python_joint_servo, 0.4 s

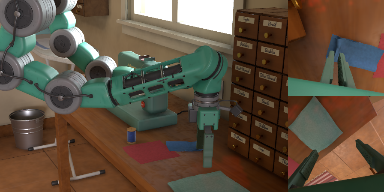R joints 9 -22 77 54 126 139 118, 456 -306 170, 0 0 -100, 0 -100 0, 104. L joints -12 10 27 58 142 114 68, 529 122 27, 3 0 -100, -100 -6 -3, 12. Torso joints 397. Base. Camera 266 -1377 659, 3 96 -29, 100 -3 0
right.servo_j([0.154, -0.389, 1.348, 0.937, 2.208, 2.434, 2.054])
right.gripper.move(0.104)
left.servo_j([-0.217, 0.172, 0.478, 1.009, 2.474, 1.993, 1.185])
left.gripper.move(0.012)
torso.move(0.397)
base.move(0.000, 0.000, 0.000)

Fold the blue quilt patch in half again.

left.servo_j([-0.207, 0.183, 0.481, 0.986, 2.461, 2.031, 1.138])
left.gripper.move(0.038)
